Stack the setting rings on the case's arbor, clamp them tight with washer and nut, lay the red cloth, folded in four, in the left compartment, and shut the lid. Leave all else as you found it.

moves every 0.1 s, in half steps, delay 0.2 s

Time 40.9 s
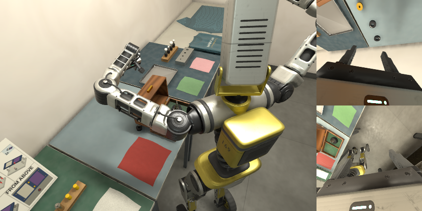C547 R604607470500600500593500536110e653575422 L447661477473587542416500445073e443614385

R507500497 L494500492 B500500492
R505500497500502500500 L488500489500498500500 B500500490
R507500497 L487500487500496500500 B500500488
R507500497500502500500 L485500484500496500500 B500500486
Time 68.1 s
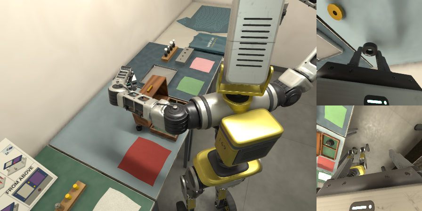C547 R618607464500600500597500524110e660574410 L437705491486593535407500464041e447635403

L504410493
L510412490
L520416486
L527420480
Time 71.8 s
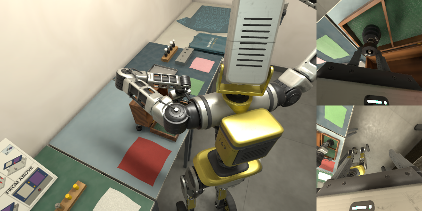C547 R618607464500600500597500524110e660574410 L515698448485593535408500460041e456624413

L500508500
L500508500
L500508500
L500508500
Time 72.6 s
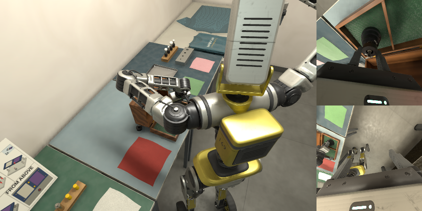C547 R618607464500600500597500524110e660574410 L514703448485593534408500460041e457627414

L498508500
L498508500
L498508500
L498506500
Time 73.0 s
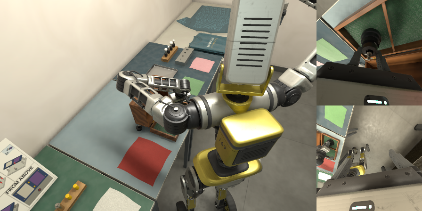C547 R618607464500600500597500524110e660574410 L515704448485593535408500460041e457628414

L498504500
L498504500
L500504500
L500504500
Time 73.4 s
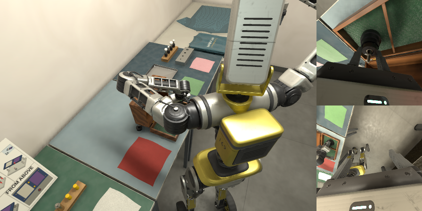C547 R618607464500600500597500524110e660574410 L515706448485593535408500460041e457629414

hold
L498506500
hold
L500500500
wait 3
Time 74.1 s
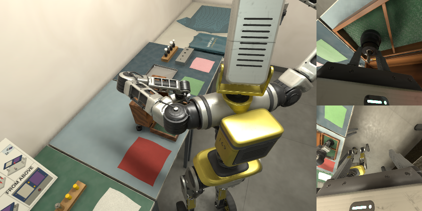C547 R618607464500600500597500524110e660574410 L514706448485593535408500460041e457629414

hold
hold
L500500500500500500516
hold
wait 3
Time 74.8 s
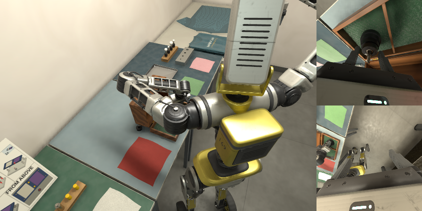C547 R618607464500600500597500524110e660574410 L514706448485593535408500460057e457629414

hold
L500478498
L503452497
L505430497500498500500
L503418497
L498412500e489444483
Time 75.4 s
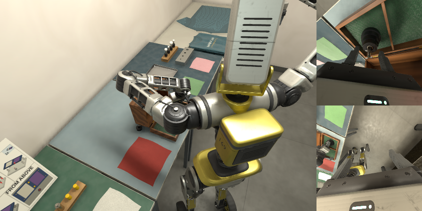C547 R618607464500600500597500524110e660574410 L515702448484592535408500460057e456627413

L494412501
L489412502502500500500
L483414504
L471420510502500500500
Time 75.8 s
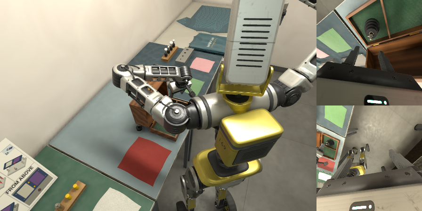C547 R618607464500600500597500524110e660575410 L514681447484592535409500459057e455616410

L456430514503500503500
L438448519503502503500
L424464519504504501500e459500437
L416474518504504501500
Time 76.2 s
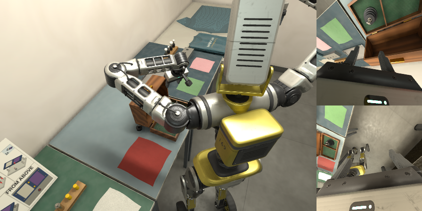C547 R618607464500600500597500524110e660575410 L508664449484592537409500459057e450609402

L413480513503502503500
L412484507505502503500
L414488501505504503500
L414494489506512501500
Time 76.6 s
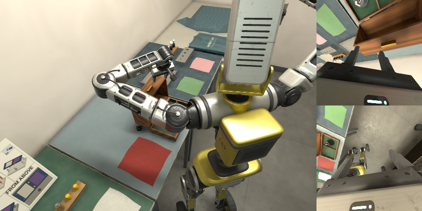C547 R618607464500600500597500524110e660574410 L490657453484590540408500462057e441611388

L417500477508518502500
L424504464510522502500
L430506457508522502500
L431508451508522502500
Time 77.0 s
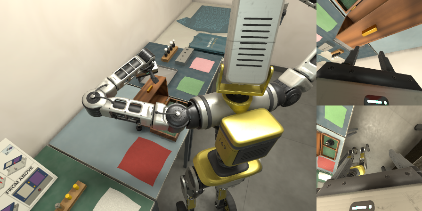C547 R618607464500600500597500524110e660574410 L471656450486588545405501470057e434618369

L434510450508522502500
L437512444508522502500
L442516441508524502500e528544404
L454524440510526502500e535548410
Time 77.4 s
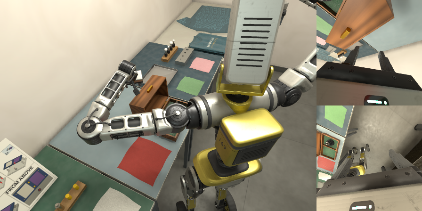C547 R618607464500600500597500524110e660574410 L455657440494585553401501487057e434628346

L466532441510528500500e541548419
L479546440508528500500e546542426
L491558442510526500500
L500568447511526498500
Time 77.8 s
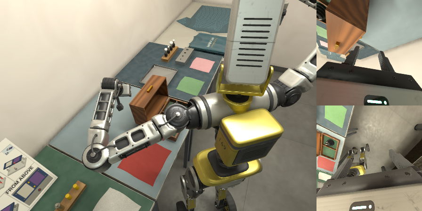C547 R618607464500600500597500524110e660574410 L445662427505581559400501506057e441638325

L507574452509524498500
L511578461508524500500e539526464
L517580469508524500500e532530477
L523580481507522497500
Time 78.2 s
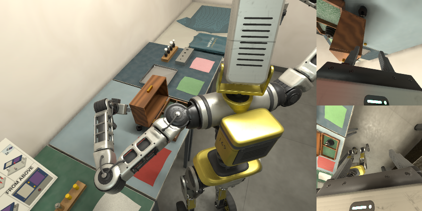C547 R618607464500600500597500524110e660574410 L444677415517576563403501525057e452645311

L527582492505518497500
L531582501504514499500e501514506
L533576508502512500500e495518511
L529558509502508500500
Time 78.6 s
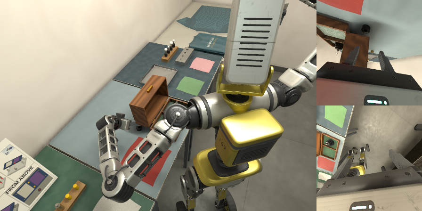C547 R618607464500600500597500524110e660574410 L449695410529572563409501541057e457649308

L519538508502506500500
L509518504
hold
hold
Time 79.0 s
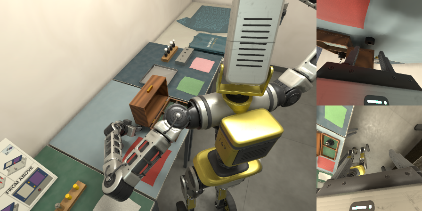C547 R618607464500600500597500524110e660575410 L455708412533571563412500547057e456652310

hold
L500504500
L500510500
L500512500498500498503
L502510500
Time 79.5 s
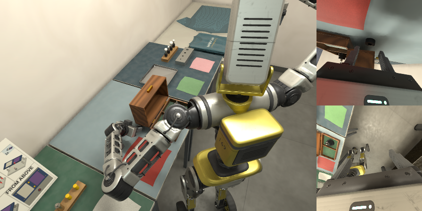C547 R618607464500600500597500524110e660575410 L455709412533570563412500547057e456652311

L502510500500500500495
L502512502500500502493
L501510504
L502510502
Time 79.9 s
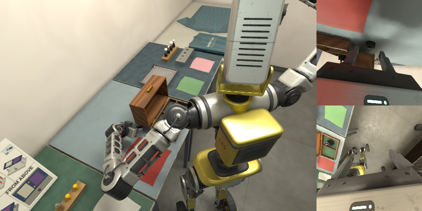C547 R618607464500600500597500524110e660575410 L456712412534571562412501547054e455653311

L502510502
L503508505
L503508507e490492508
L503510507500500498503e483482511
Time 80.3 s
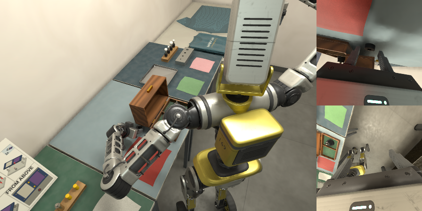C547 R618607464500600500597500524110e660575410 L456714413534571562412500548053e454653313

L505508505e476470515
L505506505500500500496e471460520
L504506509e467456527
L504508509e471462528
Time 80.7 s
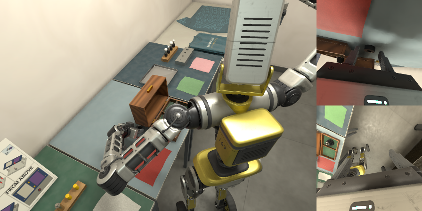C547 R618607464500600500597500524110e660575410 L457716414534570562412501547056e451649315

L504506509e481478522
L506504510e486486517
L506504508e488488518
L504504509e488488518
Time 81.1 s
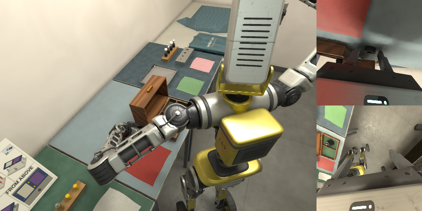C547 R618607464500600500597500524110e660574410 L458718416534571562412501548052e445642321

L504502509e490492518
L506502510e490492516
Le493494513
hold
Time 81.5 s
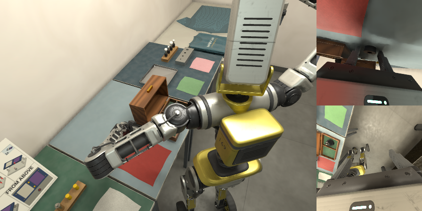C547 R618607464500600500597500524110e660574410 L459718418534571562412501547052e442639324

hold
L500498500500500500460
L500500500500500500460
L500500500500500500460
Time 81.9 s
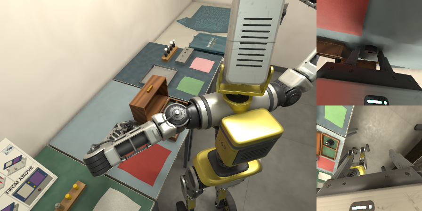C547 R618607464500600500597500524110e660574410 L460719419534571562412501547052e441638326

L500502500500500500490
L500502500500500500490
L500500500500500500490
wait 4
L488490481e511496480
L474476463e521490462
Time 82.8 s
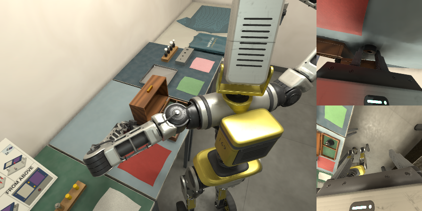C547 R618607464500600500597500524110e660574410 L460718419534570562412501548035e441638326

L470452460e528480449
L469428466500498500500e535482446
L468414478500492500500e536482449
L467410490500486500500e529480462
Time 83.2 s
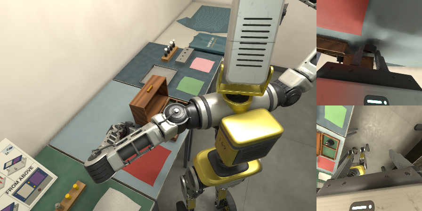C547 R618607464500600500597500524110e660575410 L456715414534571562412501547035e445636318

L467410501500482500500e523480472
L467412509500480500500e517488481
L468412521500476500500
L472414533500470500500
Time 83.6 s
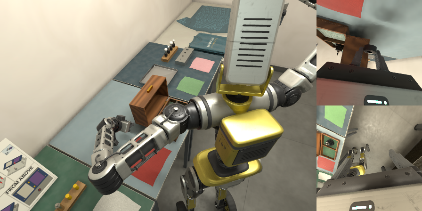C547 R618607464500600500597500524110e660575410 L448693410528571565408500539035e452631309

L479418545502470498500
L484422552502470498500
L490428561500470500500e469484538
L499434567500468500500e462494551
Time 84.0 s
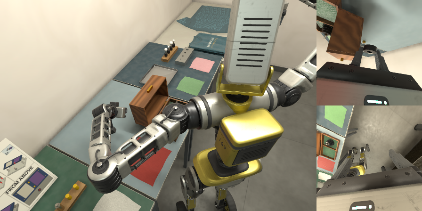C547 R618607464500600500597500524110e660575410 L441674417514571569402501519035e452626309

L511448570500466500500
L521462568500466500500
L537474570502468498500
L551482571502472498500
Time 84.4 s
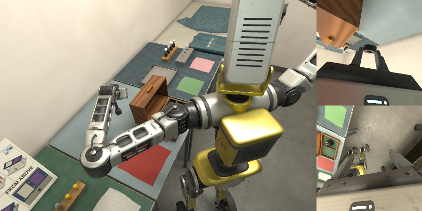C547 R618607464500600500597500524110e660575410 L441660431497571570400500495035e444624321

L560486569502474500500
L565490566500476500500
L568492561500476500500
L569494555500476500500e501514640
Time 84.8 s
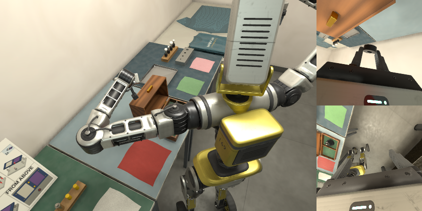C547 R618607464500600500597500524110e660574410 L452656446481571568404500473035e434627343

L576498542500476500500e513504632
L582500527502478500500e524498620
L588504508e530498601
L592508492500496500500
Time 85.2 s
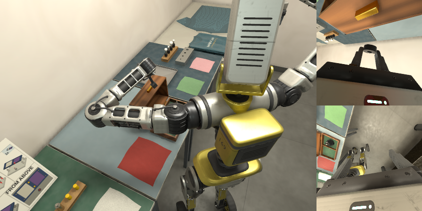C547 R618607464500600500597500524110e660574410 L468654458469571564410500456035e434631374

L592510482
Re500498500 L593514478e542482577
L592520474e545458572
L587526471e554452570
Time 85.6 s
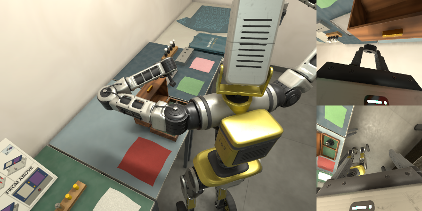C547 R618607464500600500597500524110e660575410 L488656458465570562413500451035e442631395

L577540470498504498500e554458558
L564556470498506498500e551462547
L545574475498508500500e545474537
L529584482500508500500e536498531
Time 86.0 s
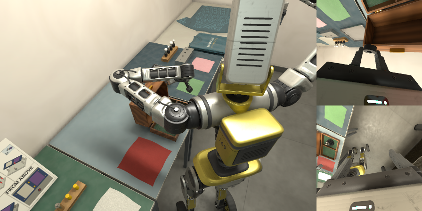C547 R618607464500600500597500524110e660574410 L505661453466570563413500452035e453621410

L514590491500506498500e524530522
L505590497e511550515
L500570500498502500500e504540509
L502544498
